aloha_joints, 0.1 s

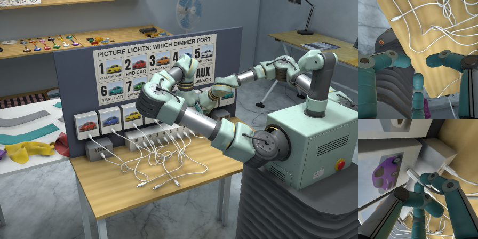R joints 103 9 -110 85 -133 65 80, 661 41 131, 62 18 -76, -78 21 -59, 17, tips 0 28 102, 10 6 147, -7 6 148. L joints 128 50 -109 113 -100 111 28, 420 256 239, 0 0 -100, 100 9 0, 28, tips 0 22 133, 19 -11 133, -19 -11 132. Torso joints 285. Base. Camera -649 927 924, 76 -46 -47, -51 -86 0
[2.233, 0.868, -1.911, 1.965, -1.754, 1.933, 0.488, 0.20, 0.000, 0.022, 0.133, 0.019, -0.011, 0.133, -0.019, -0.011, 0.132, 1.802, 0.161, -1.921, 1.485, -2.318, 1.137, 1.405, 0.12, 0.000, 0.028, 0.102, 0.010, 0.006, 0.147, -0.007, 0.006, 0.148, 0.285, 0.000, 0.000, 0.000]

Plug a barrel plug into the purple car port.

[2.232, 0.867, -1.911, 1.962, -1.754, 1.933, 0.487, 0.19, 0.000, 0.022, 0.133, 0.019, -0.011, 0.133, -0.018, -0.010, 0.132, 1.796, 0.157, -1.920, 1.457, -2.314, 1.127, 1.390, 0.02, 0.000, 0.028, 0.101, 0.005, 0.002, 0.146, -0.006, 0.002, 0.145, 0.285, 0.000, 0.000, 0.000]
